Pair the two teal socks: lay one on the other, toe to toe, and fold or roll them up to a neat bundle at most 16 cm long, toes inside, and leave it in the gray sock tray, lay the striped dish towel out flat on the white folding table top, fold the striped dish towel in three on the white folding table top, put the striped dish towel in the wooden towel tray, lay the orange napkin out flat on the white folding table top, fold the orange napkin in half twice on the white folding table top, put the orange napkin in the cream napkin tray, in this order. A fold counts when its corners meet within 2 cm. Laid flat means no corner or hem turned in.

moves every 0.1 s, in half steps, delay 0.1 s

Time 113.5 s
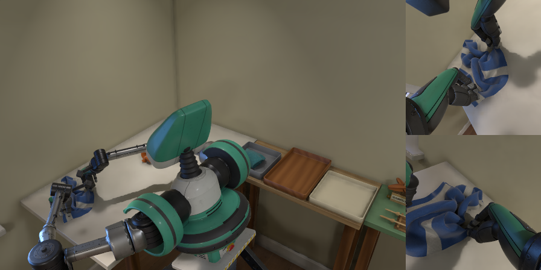C531 R371761568500600500420500560000t514535626i521550625m503549627r488547622l472549610e471714585 L358761528501600500554499416000t515461626i521447626m504447627r487453621l472451609e387713424

R525454509501514498500 L503454499500490500500
R517466506499510497500 L501466498500492500500
R513476506499508497500 L501478498
R508486503 L500486500500498500500
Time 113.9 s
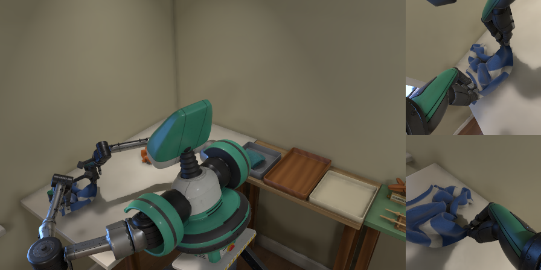C531 R375752570500600500426500567000t514535626i521550625m503550627r488547622l472549610e473711587 L359752528501600500560500420000t515461626i521447626m504447627r487453621l472451609e387710424

hold
hold
hold
hold
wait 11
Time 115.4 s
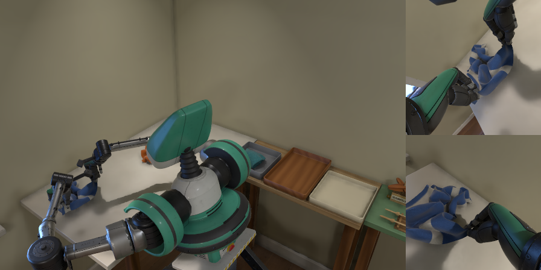C531 R376751570501600500427501568000t514535626i521550625m503550627r488547622l472549610e473710587 L359751528501600500561500420000t515460625i521447626m504447627r487453621l472451609e386710425

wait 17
R507484507502502504500 L503486507502498501500
R516468515506504506500 L504468512505496503500
R525452521507506507500e522474521 L504450519507494507500
R530442524507508507500 L505440522509492508500
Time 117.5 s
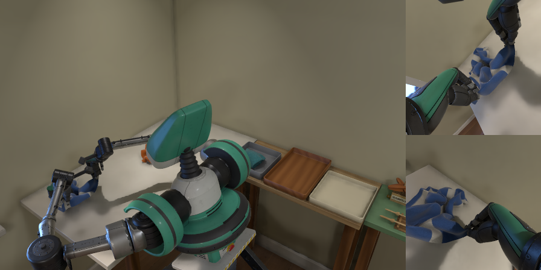C531 R379745573497600503429495570000t514535626i521550625m503550627r488547622l472549610e476707590 L359745531498600503563504422000t515460625i521447626m504447627r487453621l472451609e386709426

R530436527509510508500 L505434525509492508500
R528434527509508508500 L507434526509492508500e494478520
R526436529509508508500 L508434529511492509500
R526436529509508508500 L509436527509492508500
